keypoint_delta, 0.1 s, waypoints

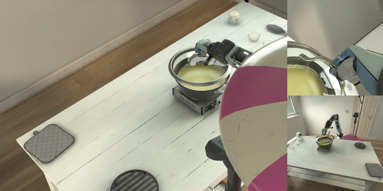R 150 1217 1540, -16 90 41, -48 -44 76, 0, tips 14 35 102, 18 46 105, 3 44 104, -11 48 101, -23 41 90. Camera 1486, -6 69 73, 100 8 0

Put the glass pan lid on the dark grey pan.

R509501502500500499500501499t502521490i499480490m500497498r501495498l502499500
